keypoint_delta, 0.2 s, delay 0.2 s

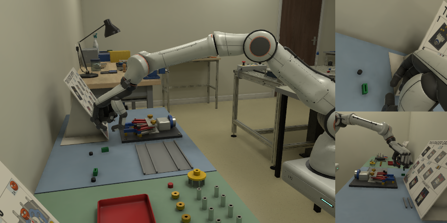R -233 382 1066, 0 100 -3, -96 1 27, 6, tips 24 47 154, 25 87 156, 9 61 103, -14 58 90, -31 56 81. Base. Camera 1264, -1 28 96, 100 2 0

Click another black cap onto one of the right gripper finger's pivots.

R450521429494500501504500500t500500500i500500500m500501502r500499504l501499503 B500500500
